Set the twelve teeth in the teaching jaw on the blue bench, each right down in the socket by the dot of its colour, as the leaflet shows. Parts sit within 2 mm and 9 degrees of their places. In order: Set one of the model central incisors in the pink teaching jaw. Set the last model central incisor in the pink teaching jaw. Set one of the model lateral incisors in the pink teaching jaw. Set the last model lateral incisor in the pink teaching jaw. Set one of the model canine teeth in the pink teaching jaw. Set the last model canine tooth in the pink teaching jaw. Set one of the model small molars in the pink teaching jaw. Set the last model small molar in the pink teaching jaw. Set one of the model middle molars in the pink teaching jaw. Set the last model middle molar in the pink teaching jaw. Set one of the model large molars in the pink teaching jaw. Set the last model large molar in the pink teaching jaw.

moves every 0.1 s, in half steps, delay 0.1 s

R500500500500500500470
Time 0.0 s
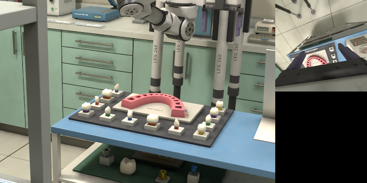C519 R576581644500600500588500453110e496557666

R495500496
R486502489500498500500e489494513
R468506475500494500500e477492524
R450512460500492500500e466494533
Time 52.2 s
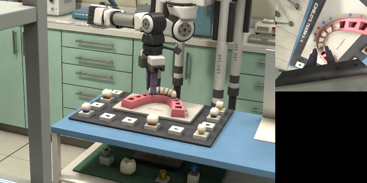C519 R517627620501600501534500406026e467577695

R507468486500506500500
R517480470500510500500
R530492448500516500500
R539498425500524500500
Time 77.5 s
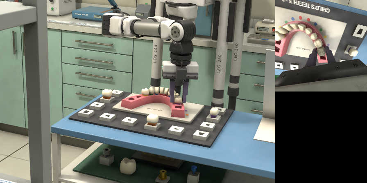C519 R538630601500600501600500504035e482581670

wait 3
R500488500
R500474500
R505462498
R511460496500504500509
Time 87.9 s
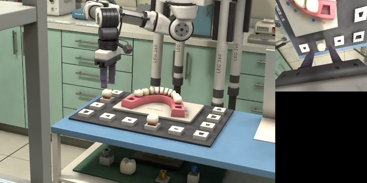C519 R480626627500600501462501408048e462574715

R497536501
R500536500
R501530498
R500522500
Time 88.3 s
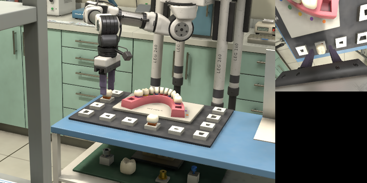C519 R480634627500600500462500408048e461577715

R500512500
hold
hold
R500498500500500500476
hold
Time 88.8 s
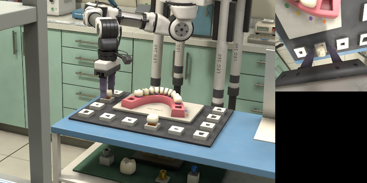C519 R480635627500600500462500408048e461578715

hold
hold
hold
hold
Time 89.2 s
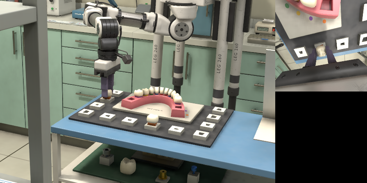C519 R480635627500600500462500408029e461578715

hold
R500500500500500500494
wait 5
R500482500
R500460500500502500500
R504436497500508500500
R507426495502518501500
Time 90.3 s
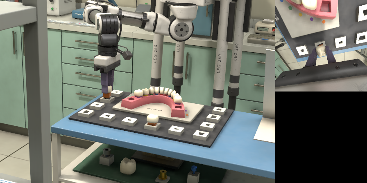C519 R480630627500600500461500408029e461576715

R516436486500536500500
R523458480500556500500
R528482474500574500500
R533494469500584500500
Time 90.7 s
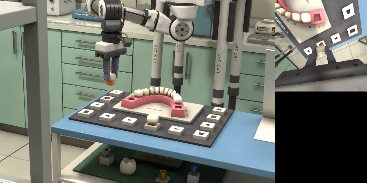C519 R483619624500600500436500423029e463569712

R534500467500590500500
R535498468498592499500
R535500468498592499500
R535498468498592499500
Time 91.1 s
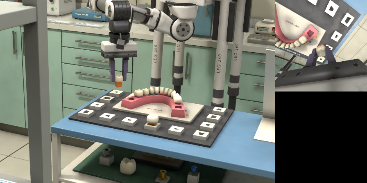C519 R490619617500600500403500476029e466564705

R536500467500592500500
R534498467500590500500e513508460
R532500471500582500500e509518464
R525502477498568499500
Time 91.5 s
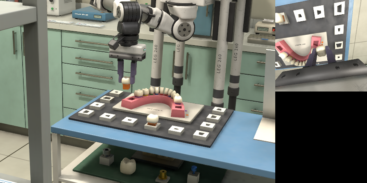C519 R497619611500600500407500538029e470561698

R518500482500548500500
R512498490500530500500
R506500496500516500500
hold
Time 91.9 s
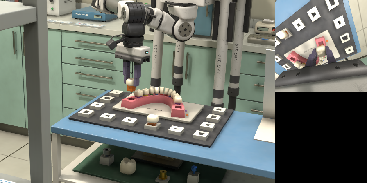C519 R500619608500600500423500564029e472562694

R500500500
hold
hold
R500508500
R500518500
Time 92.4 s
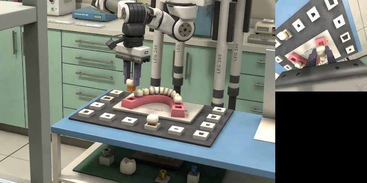C519 R500619608500600500424500565029e472562694

R500528500
R500532500
R500530500
R499528502
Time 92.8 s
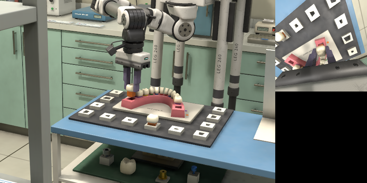C519 R500624608500600500424500565029e471563693

R498524499
R498520499
R500514500
R500512500
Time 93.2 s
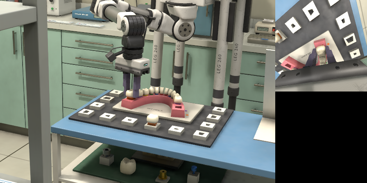C519 R500629608500600500424500565029e471566693

hold
hold
R500502500502500501514
R500502500502500501512
hold
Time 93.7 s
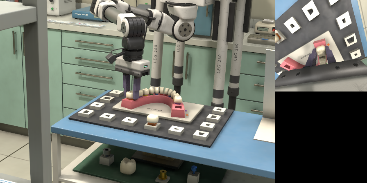C519 R500630608500600500424500565029e471566693

hold
hold
hold
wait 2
R500488500
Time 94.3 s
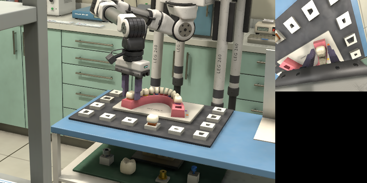C519 R500630608500600501424499565041e471566693

R500476500
R502462496498502499500
R504458493498508499508
R508466479500520500500
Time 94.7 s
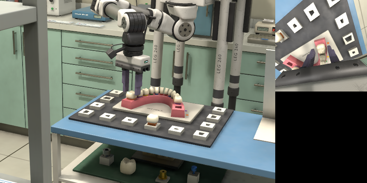C519 R500625608500600500425500566041e471564693

R516480463500534500500
R525494443500552500500
R532498431500566500500
R536500422500576500500
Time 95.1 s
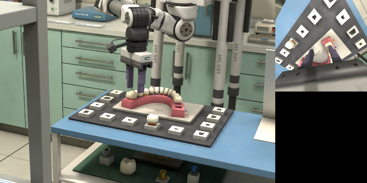C519 R505621597500600500451500587049e478561683

R536500417500580500500
R537506416500582500500
R536512417499580502500
R534518425497570501500
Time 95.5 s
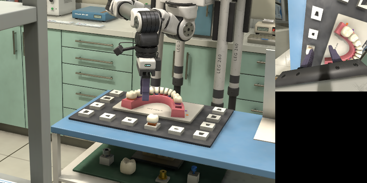C519 R511622583500600501499499600049e487562671

R528522438497558501500
R518522458498542499500
R510516474500526500500
R503508488500512500500
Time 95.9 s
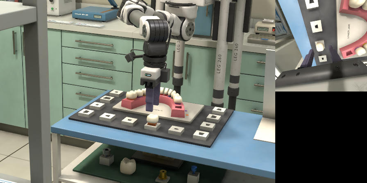C519 R516626571500600501535500594049e498566660

R503504495
hold
R500500500
hold
R500506500
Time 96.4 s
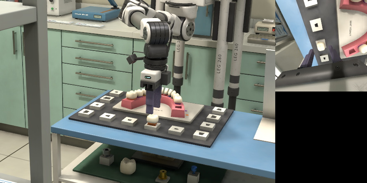C519 R517627570500600501538500593049e500567659

R499520502499502502500
R499532502
R500536500
R500534500
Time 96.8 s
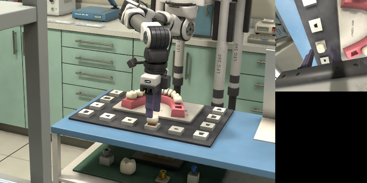C519 R516632570499600500539500592049e499569659

R500528500
R498516499
R500506500
hold
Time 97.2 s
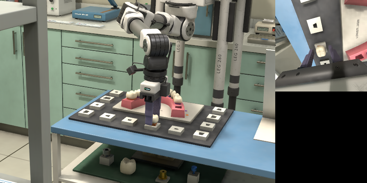C519 R516636570499600500539500592049e498570658

R500500500500500500475
hold
hold
hold
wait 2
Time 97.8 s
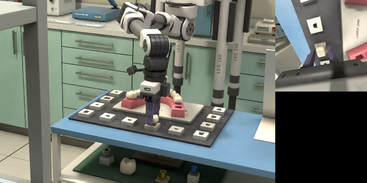C519 R516636570499600500539500592030e498570658

hold
hold
R500480500500500500494
R502460501500498500500
R505434504500492500500
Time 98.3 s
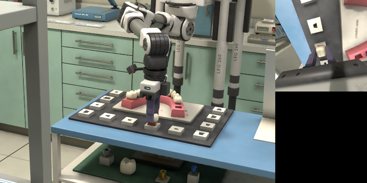C519 R516633570499600500539500592029e498570659

R507428508500482500500
R514436513501464498500
R521458521501446498500
R529480527500426500500
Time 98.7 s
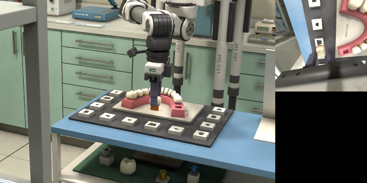C519 R519620573500600500516500599029e498563661

R533494534500414500500
R536500535500410500500
R535500537500408500500
R536500535500408500500
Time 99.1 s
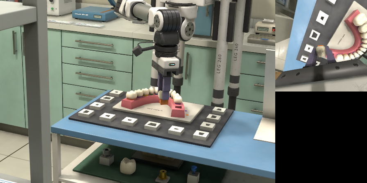C519 R525619579500600500464500593029e495562664

R536500535500408500500
R536502535502408501500
R536500535502410501500
R532500531500420500500
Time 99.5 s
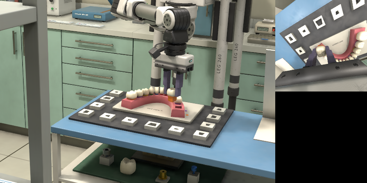C519 R532619586499600500415500552029e492563667

R527498527501432498500
R517500520501452498500
R512500512500470500500
R505500504500486500500
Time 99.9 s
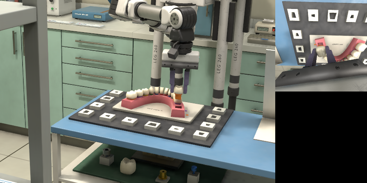C519 R537619591500600500401500511029e489564668

hold
R500500500
hold
hold
R500510500
